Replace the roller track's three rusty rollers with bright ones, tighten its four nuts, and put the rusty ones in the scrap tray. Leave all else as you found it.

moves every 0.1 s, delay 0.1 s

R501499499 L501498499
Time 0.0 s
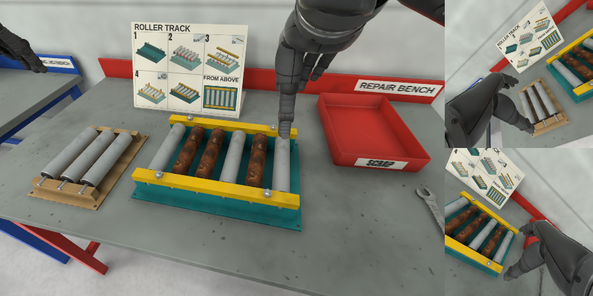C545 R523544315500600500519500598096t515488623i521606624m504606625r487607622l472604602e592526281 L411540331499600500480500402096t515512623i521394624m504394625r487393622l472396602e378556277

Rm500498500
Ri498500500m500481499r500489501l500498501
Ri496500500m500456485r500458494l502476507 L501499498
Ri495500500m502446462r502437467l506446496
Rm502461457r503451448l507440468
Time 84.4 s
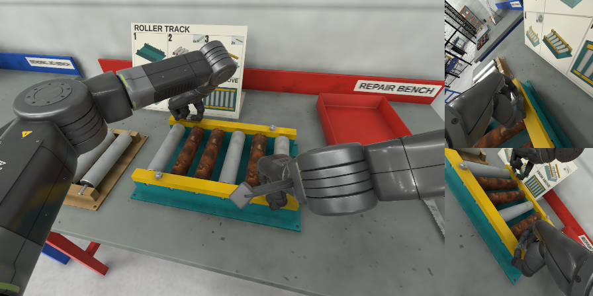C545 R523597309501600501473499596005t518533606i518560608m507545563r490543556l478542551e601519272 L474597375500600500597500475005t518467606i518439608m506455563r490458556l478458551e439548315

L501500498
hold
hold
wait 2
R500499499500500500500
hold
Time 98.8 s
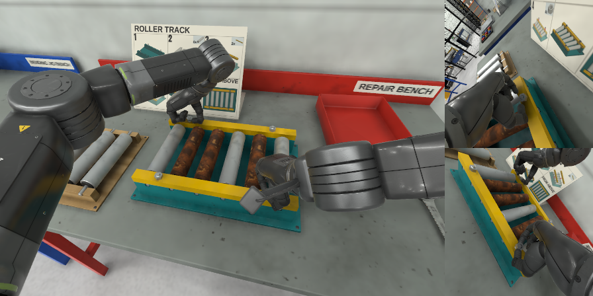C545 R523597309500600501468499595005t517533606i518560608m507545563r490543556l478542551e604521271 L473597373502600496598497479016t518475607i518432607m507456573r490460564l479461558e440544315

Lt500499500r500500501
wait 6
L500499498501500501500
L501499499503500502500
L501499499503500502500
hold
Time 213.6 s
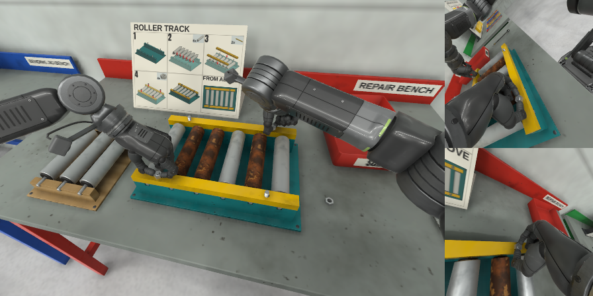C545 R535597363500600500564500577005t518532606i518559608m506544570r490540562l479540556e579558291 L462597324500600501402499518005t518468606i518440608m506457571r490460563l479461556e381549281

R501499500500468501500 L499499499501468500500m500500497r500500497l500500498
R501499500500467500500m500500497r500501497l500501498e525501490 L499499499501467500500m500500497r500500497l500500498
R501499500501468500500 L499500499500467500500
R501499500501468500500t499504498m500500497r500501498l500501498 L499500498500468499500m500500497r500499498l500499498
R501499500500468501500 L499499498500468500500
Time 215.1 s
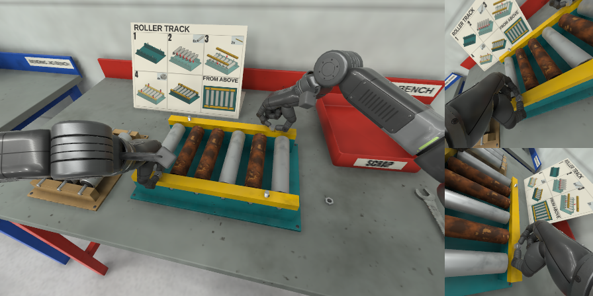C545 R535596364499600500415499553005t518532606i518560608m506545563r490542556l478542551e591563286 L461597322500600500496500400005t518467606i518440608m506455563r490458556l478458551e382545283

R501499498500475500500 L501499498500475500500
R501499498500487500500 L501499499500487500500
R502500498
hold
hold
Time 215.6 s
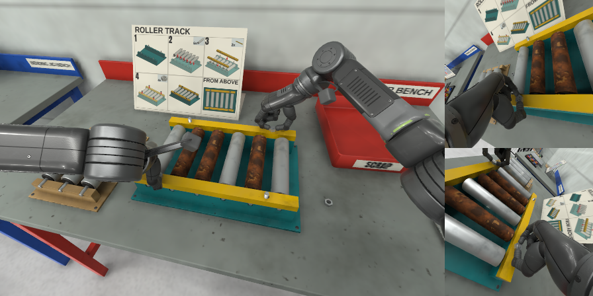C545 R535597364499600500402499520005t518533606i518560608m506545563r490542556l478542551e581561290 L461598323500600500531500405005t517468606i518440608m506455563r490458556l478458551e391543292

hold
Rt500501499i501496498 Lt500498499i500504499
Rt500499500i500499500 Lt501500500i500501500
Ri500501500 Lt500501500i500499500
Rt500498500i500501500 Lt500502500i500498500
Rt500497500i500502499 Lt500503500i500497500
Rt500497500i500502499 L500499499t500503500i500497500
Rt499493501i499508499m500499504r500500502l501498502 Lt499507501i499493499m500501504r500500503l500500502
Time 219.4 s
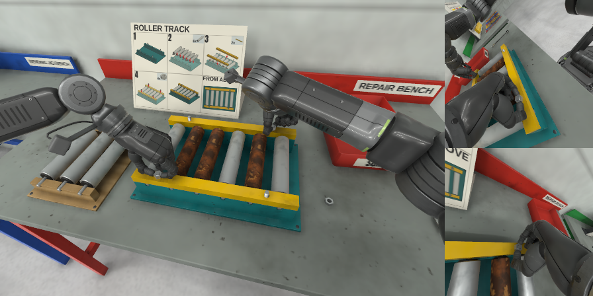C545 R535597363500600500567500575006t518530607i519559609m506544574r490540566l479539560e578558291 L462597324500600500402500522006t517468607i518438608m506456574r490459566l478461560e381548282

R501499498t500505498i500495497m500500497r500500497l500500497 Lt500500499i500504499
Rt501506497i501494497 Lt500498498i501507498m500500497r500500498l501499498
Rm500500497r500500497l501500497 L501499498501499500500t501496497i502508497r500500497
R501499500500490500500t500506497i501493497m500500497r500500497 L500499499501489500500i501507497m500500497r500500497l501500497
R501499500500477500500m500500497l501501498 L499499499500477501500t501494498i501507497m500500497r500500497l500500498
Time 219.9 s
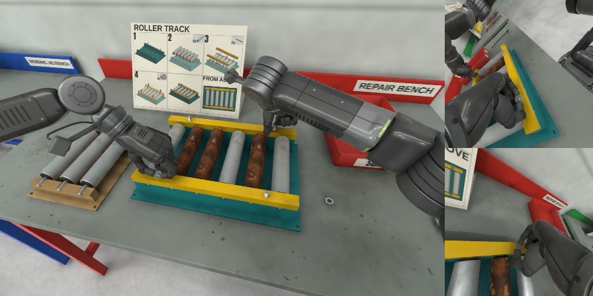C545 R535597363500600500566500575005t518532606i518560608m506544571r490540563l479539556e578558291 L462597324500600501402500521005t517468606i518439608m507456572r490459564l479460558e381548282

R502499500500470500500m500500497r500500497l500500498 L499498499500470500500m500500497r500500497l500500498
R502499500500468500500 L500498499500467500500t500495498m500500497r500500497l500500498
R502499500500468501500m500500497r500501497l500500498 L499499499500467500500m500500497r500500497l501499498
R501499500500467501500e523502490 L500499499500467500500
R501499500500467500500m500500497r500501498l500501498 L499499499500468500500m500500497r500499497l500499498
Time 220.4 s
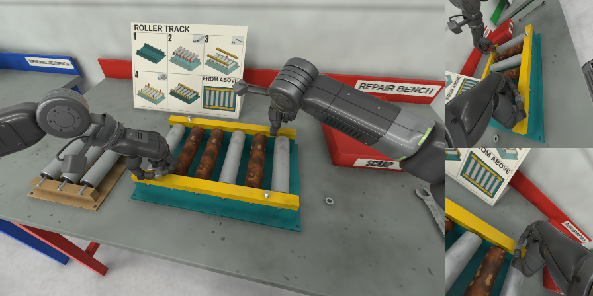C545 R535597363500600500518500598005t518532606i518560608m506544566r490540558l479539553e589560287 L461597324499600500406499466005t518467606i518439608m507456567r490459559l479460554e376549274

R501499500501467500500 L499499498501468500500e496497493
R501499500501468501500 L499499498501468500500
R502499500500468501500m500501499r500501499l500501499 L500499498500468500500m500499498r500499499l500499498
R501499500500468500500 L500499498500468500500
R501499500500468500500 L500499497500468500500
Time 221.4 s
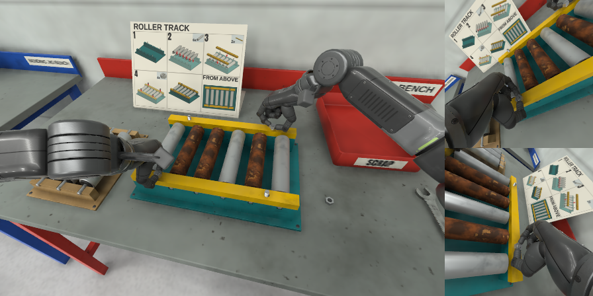C545 R535596363500600500417500555005t519532606i518560608m506545563r490543556l478542551e593563285 L461596322500600500494500400005t518467606i518439608m507455563r490457556l478458551e380545280

R501500499500468500500 L501500498500469501500
R501500499500478500500 L501500498500478501500
R501500499500490500500 L501499498500490500500
hold
hold
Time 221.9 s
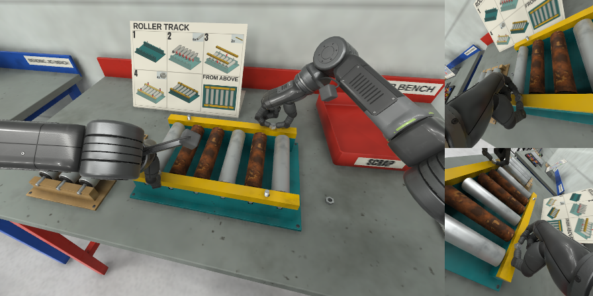C545 R535596363499600500402499520005t518533606i518560608m506545563r490543556l478542551e582561289 L461596321500600500531500405005t517467606i518440608m507455563r490457556l478458551e390541291

hold
Rt499503499i501495498 Lt501497499i501504498
Rt500501500i500499500 Lt500499500i500501500
Rt500499500i500501500 Lt500501500i500499500
Rt500498500i500502500 L501499499t500502500i500499500
Rt500497500i500502500 Lt500503500i500498500
Rt500497500i500502500 Lt500503500i500498500
Rt499493501i499508499m500499503r500498502l500499502 Lt499507500i499492499m500501503r500501502l500501502
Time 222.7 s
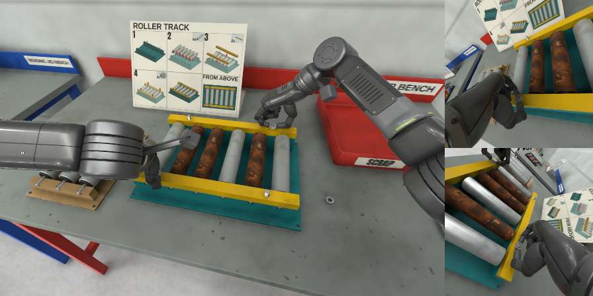C545 R535596363500600500402500521009t518530606i518563609m506545563r490543556l478542551e582561289 L461596321500600500530500405009t517470606i518437608m507455563r490457556l478458551e390541291

Rt499495501i499507499m500499507r500499504l500499503 Lt500506501m500501506r500501504l500501503
Rt499497500i499504499m500498507r500498507l501498506 Li499496500m500500506r501503505l501502506
Rm500500506l501499504 Lt500501500m500500506r500501506l500501504
R501499499500507500500m500500505r500500503l500500503e507499497 L501499499500507500500m500500505l500500502
R502499499500525500500r500500502l500500502 L500499499500525500500m500500504r500499503l500500502
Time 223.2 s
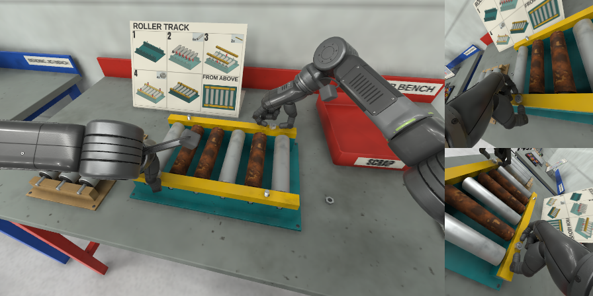C545 R535596363500600500402500521017t517525607i517570607m506543571r490541562l479540556e582561289 L461596321500600500530500405018t517476607i517430608m507456570r490460562l478460556e390541291

R503498498500541500500r500500502 L500499499500540500500r500500502
R502499496500546501500r500499503l501499502 L500499500500546500500r500500502
R500499497500546501500 L501498501500547500500l500500501e474510464
R500500498500546501500e510501494 L501498501500547500500
R500498499500546500500 L501498501501546499500l501500501
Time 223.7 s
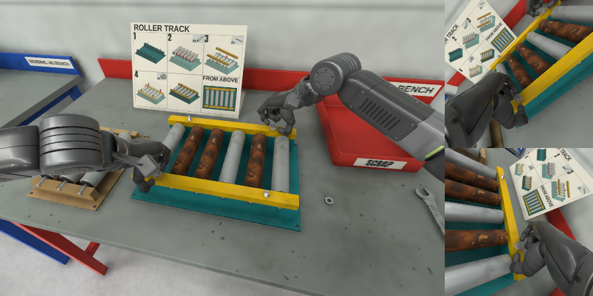C545 R536597363500600500435500576017t517524606i517570607m506543574r490540566l479539559e596562284 L461597322498600499467498406018t517476606i517431608m507456574r490459566l478460558e378546276

R501500498500545500500 L501499501501545499500
R501497499501543500500 L502498501500543499500
R501499498500543500500 L502498500500543499500l500501501
R500499498500544500500 L502498500500543499500
R500499498499545500500e467490515 L502499499500545499500e512496521
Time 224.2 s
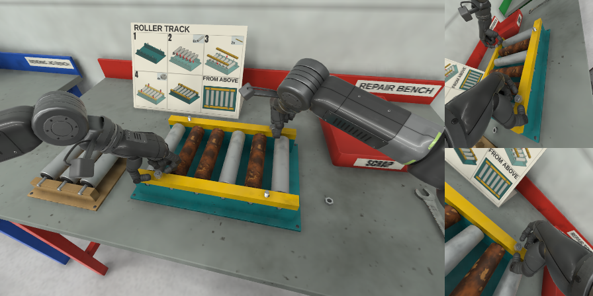C545 R535597363500600501516500599017t517524606i517570607m506543574r490540566l479539559e592562286 L461597324499600500406499465018t517476606i517431608m507456574r490459566l479461560e375548272

R500499498499547500500 L503499498500547500500
R501498498500536500500 L502498499501536500500
R500498498500518499500 L502498499500518500500
R501498498 L501498498
L501498498500500500500
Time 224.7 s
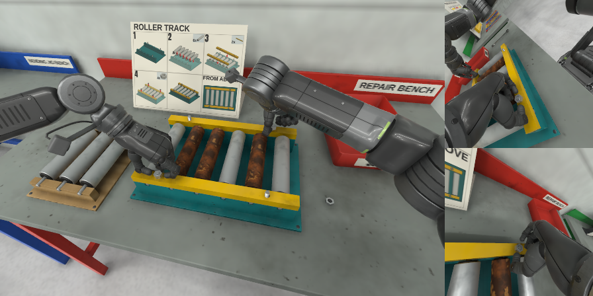C545 R535597363500600501567499574017t517524606i517570607m506543574r490540566l479539559e578559291 L462597324500600501402499522018t517476606i517431608m507456574r490459566l479461560e381547281

hold
Rt500503500i500497500 Lt500497500i500504500
Rt500505500i500495500 Lt501495500i501505500
Li501505500
Ri500495500 Lt500497500i500505500
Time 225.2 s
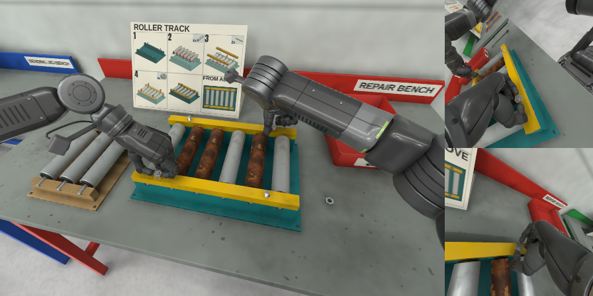C545 R535597363500600500567499574012t517528606i517566608m506543574r490540566l479539559e578559291 L462597324500600501402500521012t517473606i518435608m507456574r490459566l479461560e381547282

Ri500495500 Li501505500
Rt500496500i501495500 Lt500498500i501505500
Rt500496500i501495500 Lt500497500i500501499
Ri501495500 Lt500496500i500500499
Ri500495500 Lt500501500i500502499
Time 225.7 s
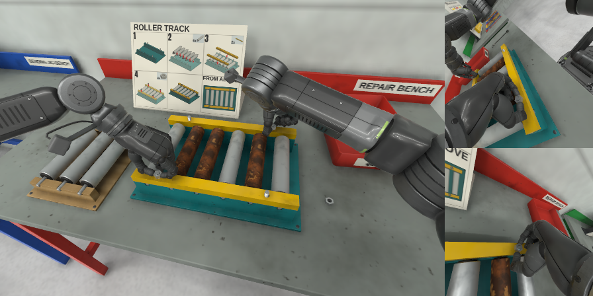C545 R535597363500600500567499574011t517525607i519559608m506543574r490540566l479539559e578559291 L462597324500600501402499521006t517468607i518439608m507456574r490459566l479461560e381547282

Rt500502499i500499499 Lt501499499i501505499m500500499r500500499l500499499
Rt500505499i500498498m500500498r500500498l500500499 Lt501496497i501507497m500500497r500500497l501500497
Rt500507498i501495497m500500497r500500497l500500497 Li501507497l501500497
Rm500500497 Lt500494498i501508497m500500497r500500497l501500497
Rt501505498i502493497m500500497r500500497l501500497 Lt500495498m500500497r500500497l501500497
R501499499500497500500m500500497r500500497 L500499499500497500500m500500497
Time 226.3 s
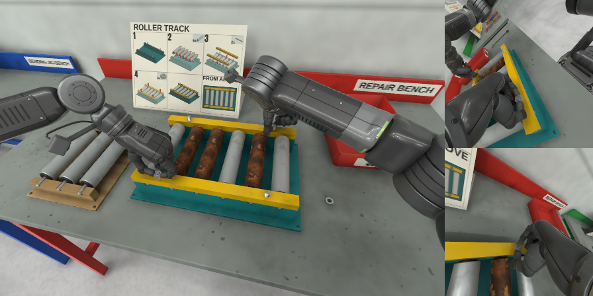C545 R535597363500600500567500574006t517530606i518558608m506543571r490540564l479539557e578559291 L462597324500600501402500521005t518468606i518440608m507456570r490459563l479461557e381547282

R501499500500486500500i501492497m500500497r500500497l501501498 L500500499500486500500m500500497r500500497l500500498
R501499500500475501500m500500497r500500497l500500498e523499493 L499500499500475500500
R502499500500469501500 L499499499500469500500m500500497r500499497l500499498
R502499500500468500500m500500497r500501497l500500498 L499499499501467500500
R501499500500468500500 L499499499501467500500m500500497r500499498
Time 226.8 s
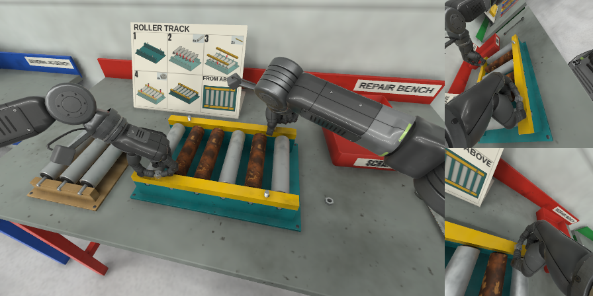C545 R535597363500600500542500591005t519531607i518558609m507543567r491540559l479539554e585559289 L461597324500600500400500491004t518467606i518440608m507456566r490459559l479461553e378548276

R501499500500467500500 L499499499500468500500m500499498l500499499
R501499500500467501500t499503498m500501498r499501499l500501499 L499499499500468500500e496497492
R501499500500468501500 L499499499500467500500t500496498r500499499
R501499499500468501500 L500499498500468500500
R501499499500468500500t498503497i501492495m500501499r500501499l500501499e508502496 L500499498500468500500r499499499l500499499
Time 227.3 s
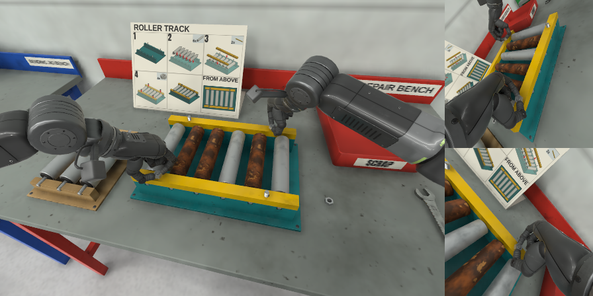C545 R535597363500600500490500600005t519531607i518558609m507544563r490541557l479540552e595561284 L461597324499600500418500442005t518467606i518440609m507455563r490458557l479459552e374548270

R501499499500468500500 L500500498500468501500
R501499499500468500500 L500499498500468501500
R502499499500468501500 L500499498500468500500e512490519
R502499499500468501500 L500500497501467500500
R502499499500468500500 L500500497500468500500
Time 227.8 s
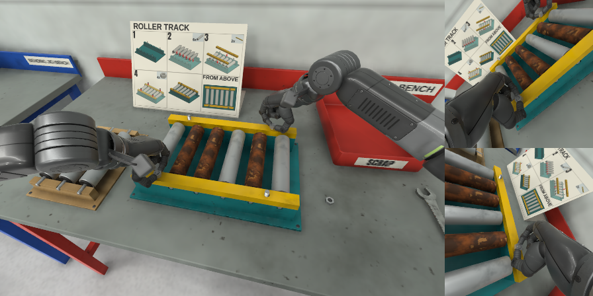C545 R535596363500600500433500574005t518532606i518559608m506545562r490542556l478541551e595562284 L461596322499600500469500405005t518467606i518440608m507455563r490457556l478458551e378545276

R502499499500467500500 L500500497500468500500
R502499499500467500500 L500500497500468500500
R502499499500471501500 L501500497500470501500
R502499499500482501500 L501500498499482501500
hold
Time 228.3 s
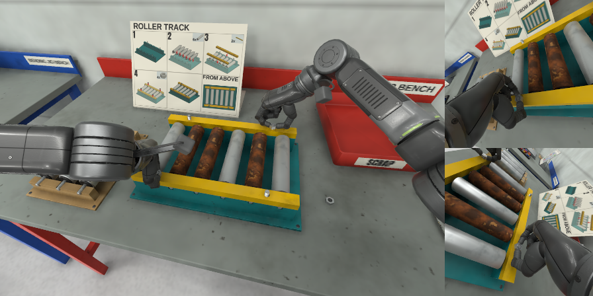C545 R535596363499600500404499527005t518532606i518559608m506545562r490542556l478541551e584561289 L461596322500600501525501403005t518467606i518440608m507455563r490457556l478458551e389540290

L500499498500499500500
hold
L501500498
hold
hold
R501499499500500500500
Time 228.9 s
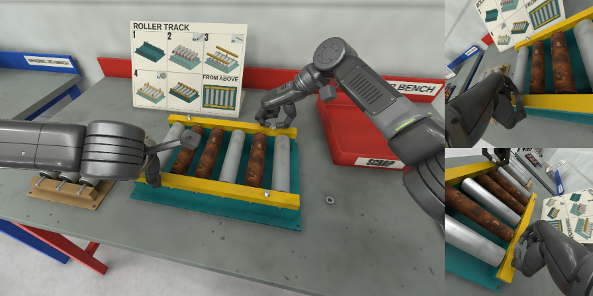C545 R535596363499600500402499521005t518532606i518559608m506545562r490542556l478541551e582561289 L461596322499600501531501405005t518467606i518440609m507455563r490457556l478458551e391540291

hold
hold
hold
R501499499500500500500
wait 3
Rt498502498r500501500 Lt499496498
Rt499501499i501496498 Lt500498499i501503498
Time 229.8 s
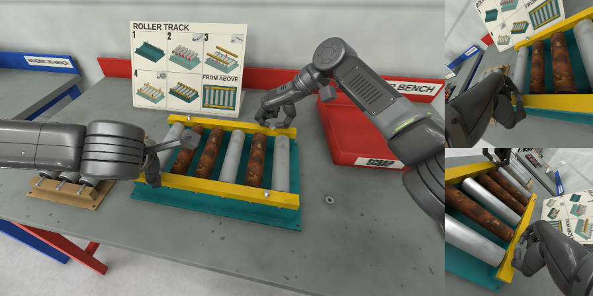C545 R534596363499600501402499520005t518532606i518559608m506545562r490542556l478541551e581561290 L461596322499600500531501405005t518467606i518440609m507455563r490457556l478458551e391540291

Rt500499500i500501500r500499500 Lt500501500i500500501
Rr500499500 Li500499500
Rt500498500i500502500 Lt500502500i500499500
Rt500498500i500502500 Lt500503500i500498499
R500499498t499496500i499504500 Lt500504500i499497499
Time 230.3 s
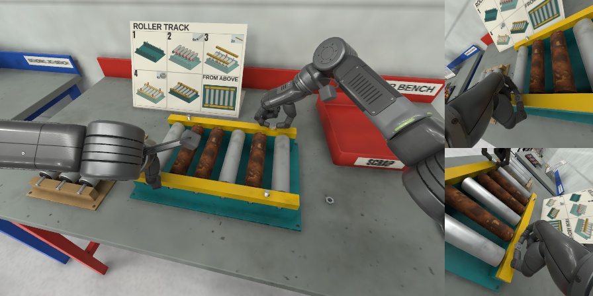C545 R535596363499600501402499520009t518530606i518561608m506545562r490542556l478541551e581561290 L461596321499600500530500405008t518469606i518438609m507455563r490457556l478458551e391540291

Rt499492501i499508499m500499505r500500503l500499501 Lt499507500i498491499m500501505r500500503l500502504
Rt499495500m500498507r500499504l500498505 Lt499505500i499493499m500501506r500501504l500501503
Rt500499500m500499508r500499507l500499504 Lm500500506r500502507l501502506
R501499499500501500500m500500506l501499506 L501498499500501500500m499500506l501500503
R502499499500514499500t500501500m500500505r500499505 L501498499500514500500m499501505r500499503l500500503
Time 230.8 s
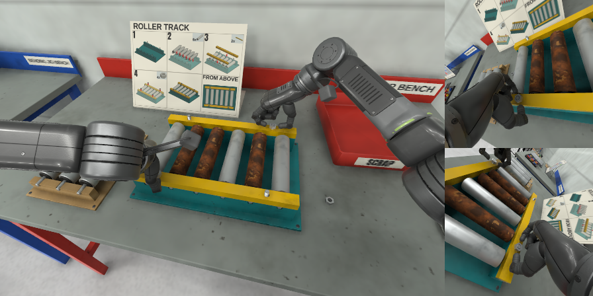C545 R534596363499600500402499520018t517524607i517569607m507543570r490541562l478540555e581561290 L461596321499600500530500405018t517476606i517430607m507456570r490459562l478460556e391540291

R504499499499533499500r500500502l500500504 L501498500500532500500i500501500r500500502l500500502
R504498497500544500500r500500502l500500502 L500499500500544500500r500500502
R502498496500547501500 L500498500500547500500
R501498497500546501500e520494491 L500498500500546500500r500501501l500500501
R501499499500546501500 L501499501500547499500e483507473
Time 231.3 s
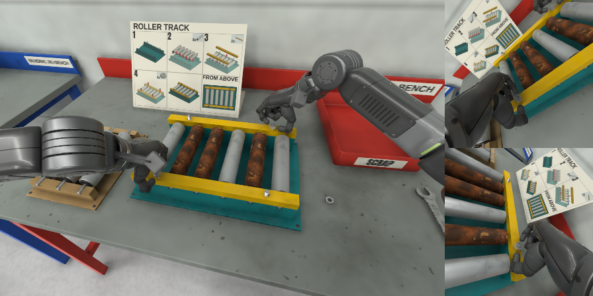C545 R535596363500600500434500575017t517524607i517569607m506543574r490540566l479539560e594564284 L461596322498600500468499405017t517476606i517431607m506457574r490459565l478460559e379545278

R501499499500545500500 L501499501500546499500
R500499498500545500500 L501498501500545499500l501501501
R500499498500545500500 L501499500500544499500
R501499498500545500500 L502499500500544499500
R500499498500545500500 L502499500500544499500
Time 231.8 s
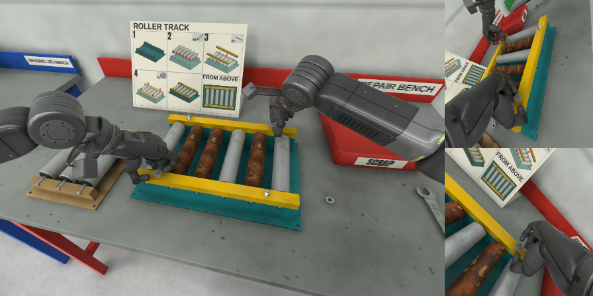C545 R535596363500600500508500600017t517524607i517569607m506543574r490540566l479539560e594560285 L461596323499600500409499458017t517476606i517431607m506457574r490460566l479461560e375548271

R500499498500546500500 L502499499500546500500e515496524
R500499498500543500500 L502498499500543499500
R500498498500527500500 L502498499501528499500
R501500497499511500500
hold
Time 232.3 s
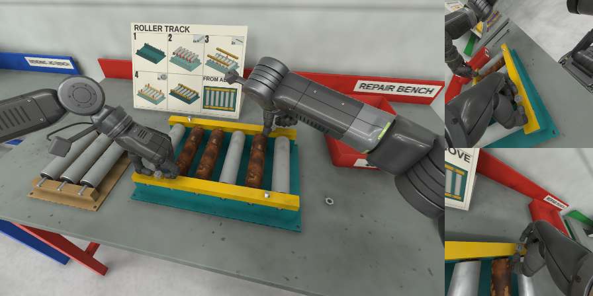C545 R535597363500600501567499575017t517524607i517569607m506543574r490540566l479539560e579559291 L462597324500600501402500522017t517476606i517431607m506457574r490460566l479461560e381548281

R500498498
hold
Rt500503500i500497501 Lt500497500i500503500
Rt500505500i500495501 Lt501495500i501504500
R501499499 Li501505500
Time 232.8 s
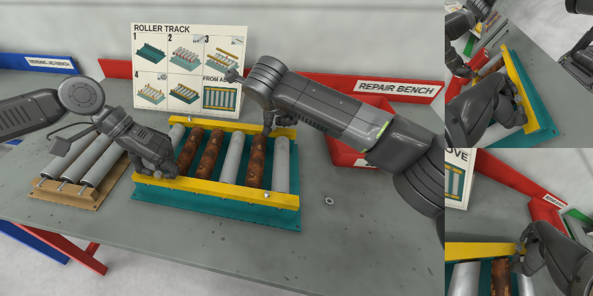C545 R535597363500600500567500574015t517526607i517568608m506543574r490540566l479539560e578559291 L462597324500600501402500522015t517474606i517432607m506457574r490460566l479461560e381548281

Ri501494500 Li500505500
Rt500502500i501494500 Lt500498500i500504500
Rt500497500i501494500 Li500505500
Ri501494500 Lt500498500i501505500
Rt500499499i500499499 Lt500497500i500500501m500499501
